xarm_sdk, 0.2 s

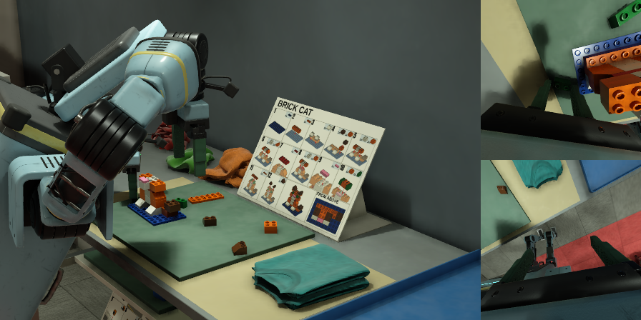R 317 -294 1139, 0 0 -100, 0 -100 0, 110. L 371 375 841, 0 0 -100, -29 -96 0, 38. Base. Camera -134 -1663 1613, 36 88 -31, 92 -38 -1
right.set_servo_cartesian([316.5, -293.7, 1139.2, -180.0, -0.1, 0.0])
right.set_gripper_position(850)
left.set_servo_cartesian([371.4, 374.9, 841.2, -179.9, 0.2, -16.9])
left.set_gripper_position(295)
base.move(0.0, 0.0, 0.0)

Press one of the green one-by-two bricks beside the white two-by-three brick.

right.set_servo_cartesian([316.6, -293.8, 1139.1, -180.0, -0.1, 0.0])
left.set_servo_cartesian([371.0, 374.5, 833.6, -179.9, 0.2, -16.9])
base.move(0.3, -0.1, 0.0)
